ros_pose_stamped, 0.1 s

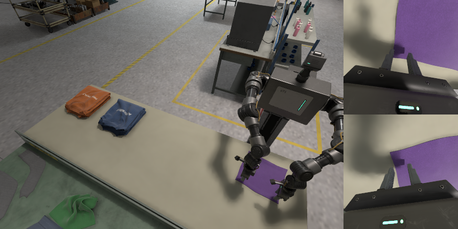R 636 -52 870, 0 6 -100, -100 1 0, 36. L 639 156 870, 0 -6 -100, -100 1 0, 36. Base. Camera 1361 -170 2016, -59 -38 -72, -55 83 2
right_pose: {position: {x: 0.6361, y: -0.0523, z: 0.8703}, orientation: {x: -0.704, y: 0.710, z: 0.020, w: 0.020}}
right_gripper: {position: 0.0359}
left_pose: {position: {x: 0.6392, y: 0.1564, z: 0.8697}, orientation: {x: 0.702, y: -0.711, z: 0.019, w: 0.020}}
left_gripper: {position: 0.0356}
base: {forward: 0.0000, left: 0.0000, turn_left: 0.000}

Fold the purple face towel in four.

right_pose: {position: {x: 0.6352, y: -0.0529, z: 0.8509}, orientation: {x: -0.704, y: 0.709, z: 0.019, w: 0.020}}
right_gripper: {position: 0.0389}
left_pose: {position: {x: 0.6377, y: 0.1564, z: 0.8511}, orientation: {x: 0.703, y: -0.711, z: 0.020, w: 0.019}}
left_gripper: {position: 0.0386}
base: {forward: 0.0001, left: 0.0000, turn_left: 0.000}
